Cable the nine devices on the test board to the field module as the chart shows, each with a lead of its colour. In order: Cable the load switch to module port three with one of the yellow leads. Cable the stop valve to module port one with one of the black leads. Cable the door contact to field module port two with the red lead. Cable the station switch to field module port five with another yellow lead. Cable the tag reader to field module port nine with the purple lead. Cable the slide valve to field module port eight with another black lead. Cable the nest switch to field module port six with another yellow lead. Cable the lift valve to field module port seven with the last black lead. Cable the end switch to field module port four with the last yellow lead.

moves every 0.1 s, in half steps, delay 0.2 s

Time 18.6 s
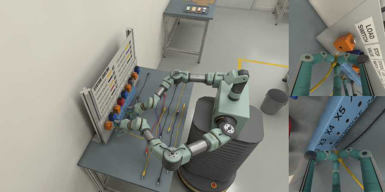C549 R460812479427567514566575488008t500494629i512506634m484506633e552755520 L442783429429561534445421528010t500508632i513492632m485493632e527738352

R495496509496502492500 L493498502503506510500i488503491
R497496508 L495498502
R498494506 L497498501m511501493
R499496504 L499496504
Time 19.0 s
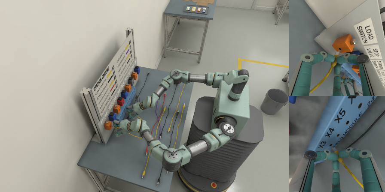C549 R459812480429569513568572486008t500494629i512506634m484506633e552755519 L441783429428558537449419528010t500508632i513492632m485493632e528740351

R497496503 L499496504
R497496503 L496496505
R494496504502500501500 L494496504
R494496504503500510500 L494496504
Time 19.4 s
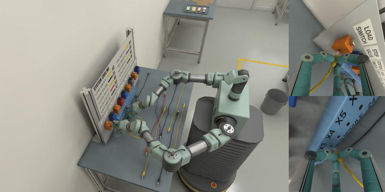C549 R458812481430570513569571485008t500494629i512506634m484506633e552755519 L440783429427557538450418528010t500508632i513492632m485493632e527741351

R496496505505500517500 L494496504
R498498506502500518500 L496496505
hold
hold
